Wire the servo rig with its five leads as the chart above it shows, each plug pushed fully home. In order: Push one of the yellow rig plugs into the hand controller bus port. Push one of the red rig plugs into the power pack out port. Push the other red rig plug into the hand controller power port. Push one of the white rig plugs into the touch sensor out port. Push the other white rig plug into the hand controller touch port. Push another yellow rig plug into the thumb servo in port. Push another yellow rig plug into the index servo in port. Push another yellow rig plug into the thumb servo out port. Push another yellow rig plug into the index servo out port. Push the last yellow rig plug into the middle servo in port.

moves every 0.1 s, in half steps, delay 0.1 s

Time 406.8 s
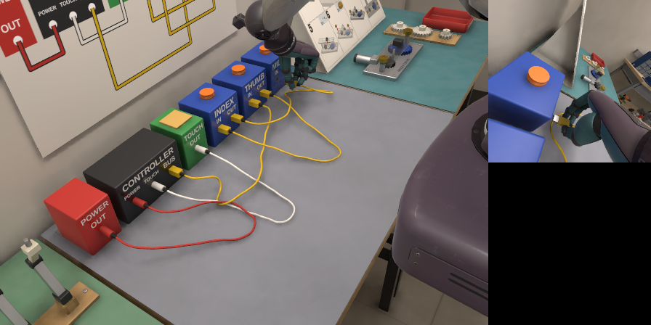C540 R515637489501600504568497573008t515535624i524558626m506557625r490543556l478542551e545527420

R489496508501502503500
R487498507
R487498507
R487498507
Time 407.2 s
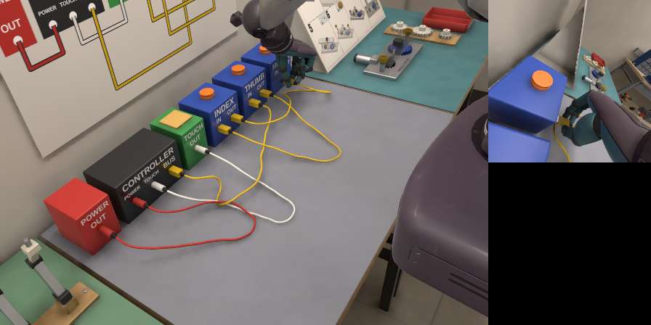C540 R513637490500600504569497572008t515535624i524558626m506557625r490543556l478542551e545528420

R487496507
R487496507
R487498507
R488498505
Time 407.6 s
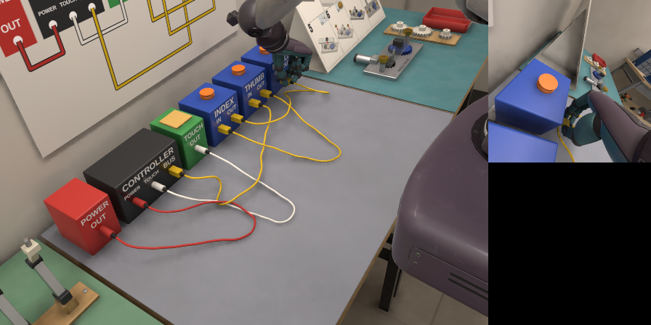C540 R511637492500600504569497572008t514535624i524558626m506557625r490543556l478542551e543530420

R488498505
R486498504
R484498505
R484498505
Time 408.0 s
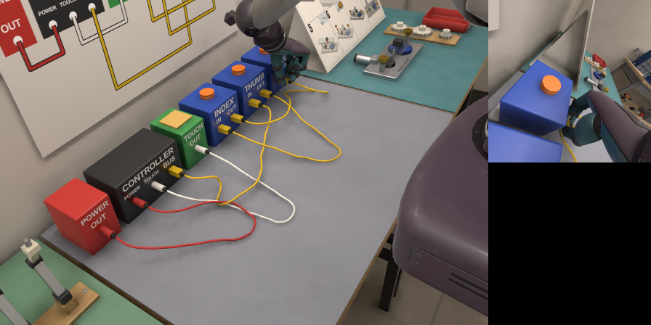C540 R510637493500600504569497572008t514535624i523558626m506557625r490543556l478542551e542531420

R482498504
R482496504
R479496504
R477496503
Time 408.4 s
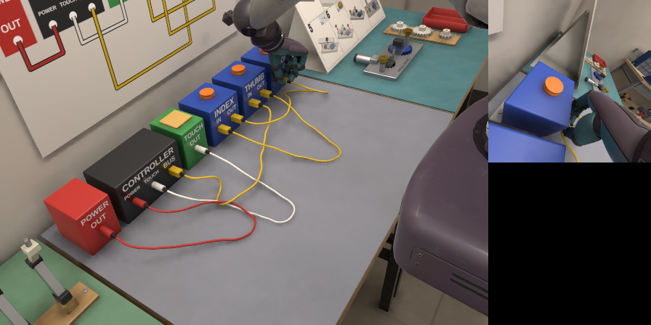C540 R509637493501600504570497572008t512535624i523558626m506558625r490543556l478542551e542533420

R475498504
R475496504
R477498503
R475496504
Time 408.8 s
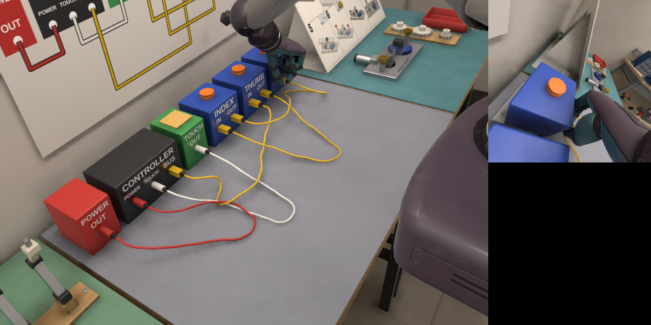C540 R508637493501600503570497571008t512536624i523559626m505559625r490543556l478542551e541534420

R472496505
R498500499500500500500
R499498497501498503500
hold
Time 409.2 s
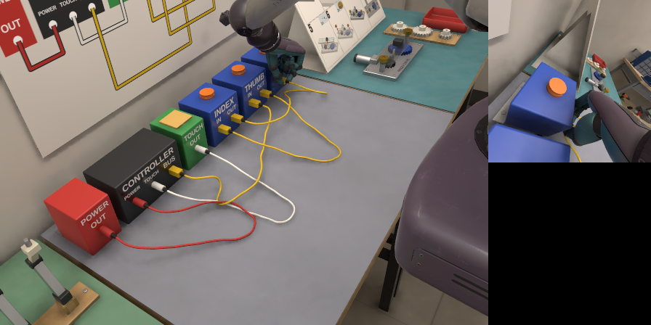C540 R508637493502600503570496571008t513536624i523559626m505559625r490543556l478542551e540534420

hold
hold
hold
R497496496501498503500
R499496497
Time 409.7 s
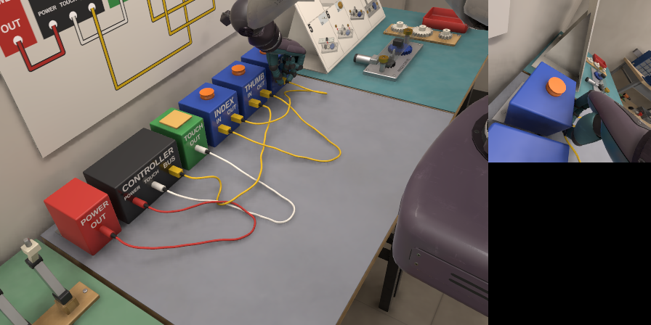C540 R508637493501600503570497572008t513536624i524559626m506558625r490543556l478542551e541533420

R502496497
hold
R503498495
hold
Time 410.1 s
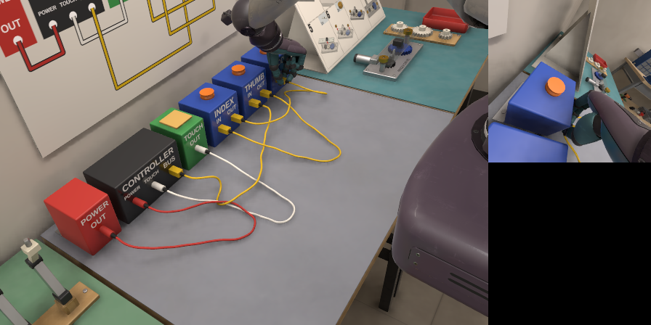C540 R508637493500600504569497572008t514535624i524559626m506558625r490543556l478542551e542532420

R502498497t502514495i499490497m500492497
Rt502513496i499491497m500493497
Rt502512496
hold
Rm499493497
Rt501507497i498496498m500498498r500500502l500499501
Rt500497499i500505499m500506499r500499503l501498505
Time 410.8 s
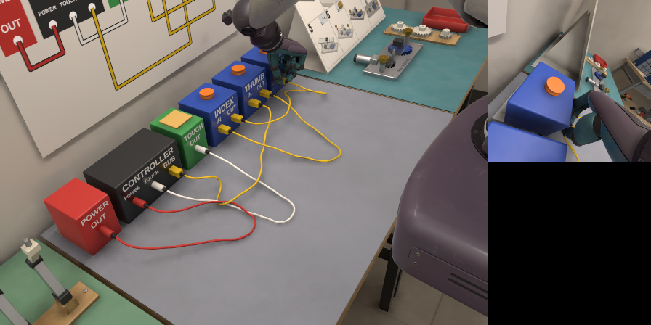C540 R509637493500600504569497572008t515535624i525559626m506558625r490543556l478542551e542532420

Rt500490500i501511500m500511500r500498508
Rt500489501i500510500m500511501r500499505l501499506
Ri499507500r500500502
Rt500497500i499502499r500500502l500499502
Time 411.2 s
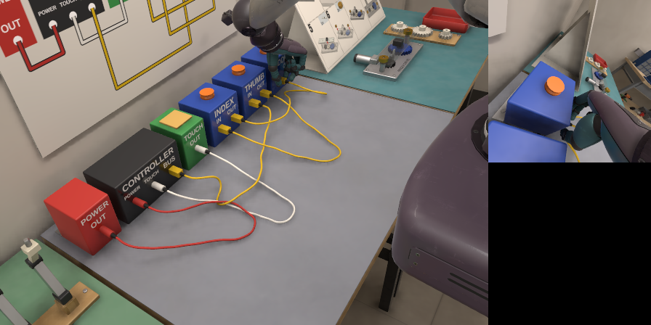C540 R509637493500600504569497572029t515525624i525569626m506569625r490541563l479539558e542532420

Ri499500500l500500501
R501496498r500500502l500500501
R504494497r500500502
R505488496
R511476492
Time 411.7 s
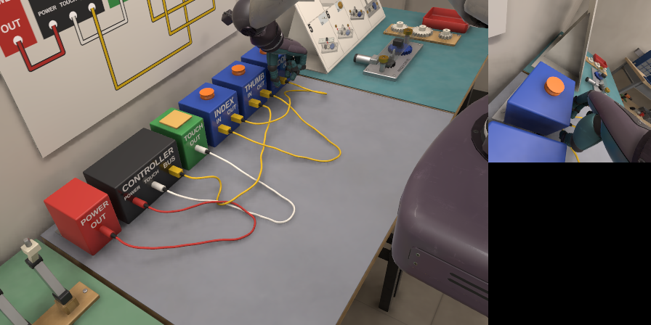C540 R509636493500600504569497572031t515524624i523570626m506570625r490541566l478539560e542531420

R519464486
R537448475502500501500
R555438462504500500500
R578432447509500500500
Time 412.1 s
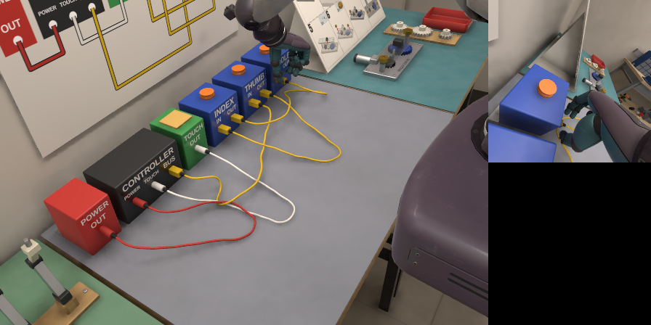C540 R512631491500600504569497572031t515524624i523570626m506570625r490541566l478539560e546523419

R597432433514500503500
R613434421521500503500
R621438414525500505500
R627442408528500504500
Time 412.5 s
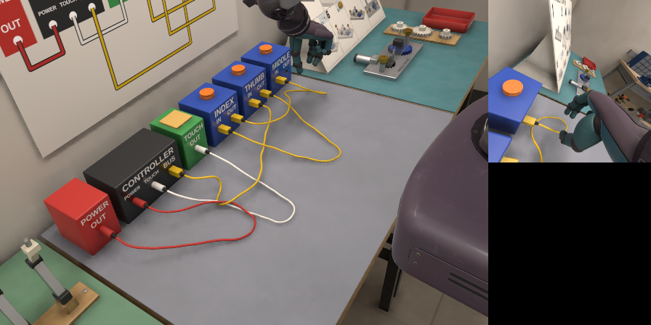C540 R526621482499599513569492572031t515524624i523570626m506570625r490541566l478539560e555504413

R627446408529500505500
R619450413529500505500
R605456423526500503500e540438453
R582466438521500503500
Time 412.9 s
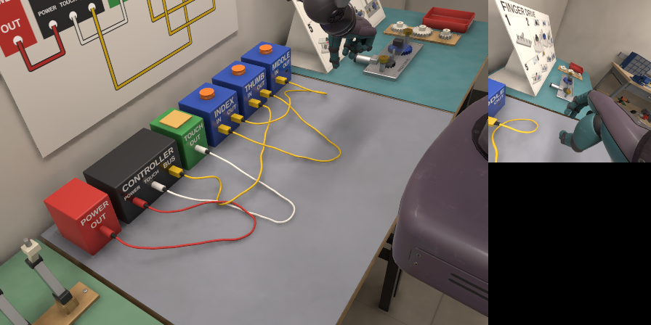C540 R545612469497596528569482570031t515524624i523570626m506570625r490541566l478539560e561490403

R559476455515500502500
R535486474
hold
hold
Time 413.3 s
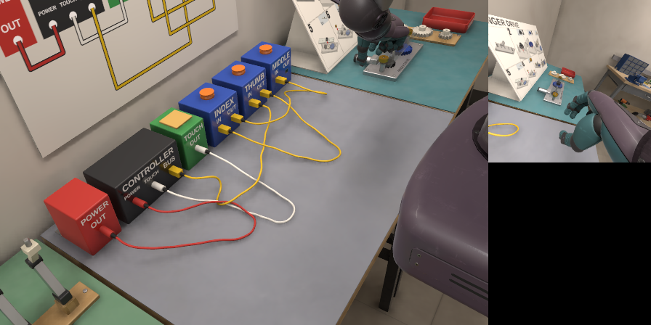C540 R554609463496593536569477568031t515524624i523570626m506570625r490541566l478539560e564487401

hold
R502498497
hold
hold
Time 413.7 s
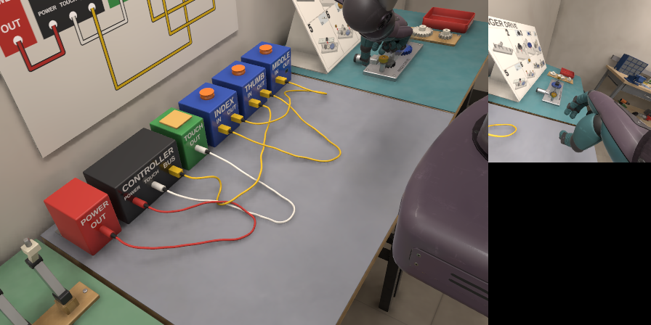C540 R554608462496593536569477568031t515524624i523570626m506570625r490541566l478539560e564486400

R501498498
hold
hold
hold
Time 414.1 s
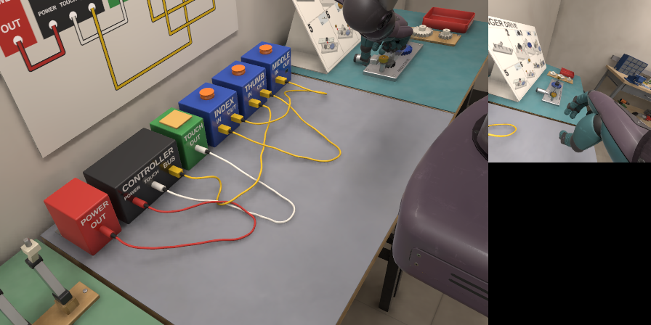C540 R554608462496593536569477568031t515524624i523570626m506570625r490541566l478539560e564486400

hold
hold
hold
hold
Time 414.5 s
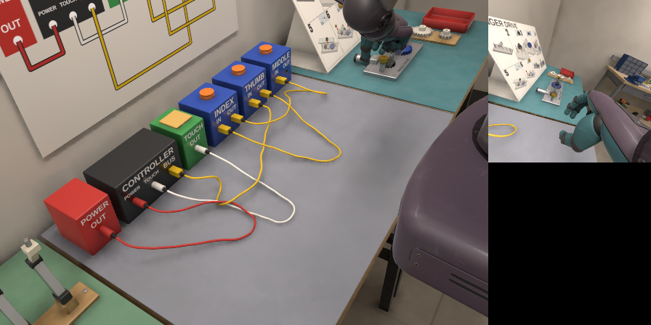C540 R554608462496593536569477568031t515524624i523570626m506570625r490541566l478539560e564486400

done
